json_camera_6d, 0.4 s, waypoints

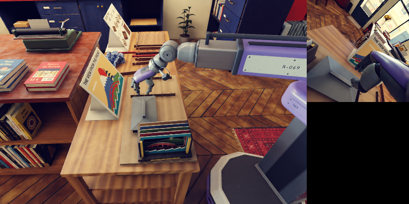R -48 -46 799, 1 66 75, -100 1 1, 26, tips 15 27 122, 20 67 122, 4 69 123, -13 68 119, -27 71 108. Base. Camera 680, -1 -73 -68
{"arm": {"position": [-0.048, -0.046, 0.799], "rotation": [-0.001, 0.753, -0.659, -1.000, 0.009, 0.012], "gripper": 0.026, "thumb": [0.015, 0.027, 0.122], "index": [0.020, 0.067, 0.122], "middle": [0.004, 0.069, 0.123], "ring": [-0.013, 0.068, 0.119], "little": [-0.027, 0.071, 0.108]}, "base": [0.000, 0.000, 0.000]}

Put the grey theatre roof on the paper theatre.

{"arm": {"position": [-0.046, 0.028, 0.870], "rotation": [0.011, 0.752, -0.659, -1.000, 0.017, 0.002], "gripper": 0.027, "thumb": [0.015, 0.027, 0.122], "index": [0.020, 0.067, 0.122], "middle": [0.004, 0.069, 0.123], "ring": [-0.013, 0.068, 0.119], "little": [-0.028, 0.071, 0.108]}, "base": [0.000, 0.000, 0.000]}
